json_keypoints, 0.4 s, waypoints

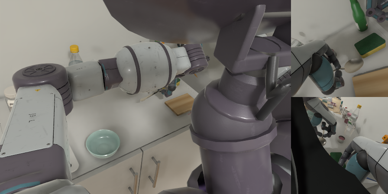R 691 -524 102, -19 8 -98, 35 94 1, 0, tips 24 45 134, 28 67 136, 9 54 83. L 624 -331 60, 0 1 -100, -98 -21 0, 0, tips 24 -44 133, 28 -68 135, 9 -56 78. Camera 70 162 639, 62 -47 -64, -54 -83 8
{"right": {"points": [713.3, -532.8, 219.4, 687.2, -532.9, 101.9, 694.3, -514.2, 102.0], "thumb": [24.1, 44.7, 133.6], "index": [27.8, 66.9, 135.8], "middle": [8.5, 54.5, 82.6]}, "left": {"points": [623.4, -332.1, 179.7, 613.8, -333.0, 59.7, 633.3, -328.7, 59.8], "thumb": [24.0, -44.5, 132.6], "index": [27.6, -67.7, 135.4], "middle": [8.6, -55.7, 78.1]}}

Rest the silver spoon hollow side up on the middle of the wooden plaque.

{"right": {"points": [713.2, -532.9, 220.0, 687.3, -532.9, 102.4, 694.3, -514.2, 102.5], "thumb": [24.3, 47.2, 132.6], "index": [28.4, 63.1, 133.7], "middle": [8.5, 54.5, 82.8]}, "left": {"points": [585.1, -398.0, 169.2, 575.1, -399.2, 49.2, 595.0, -395.8, 49.2], "thumb": [24.9, -48.7, 130.9], "index": [27.8, -62.9, 132.7], "middle": [8.6, -55.7, 78.0]}}
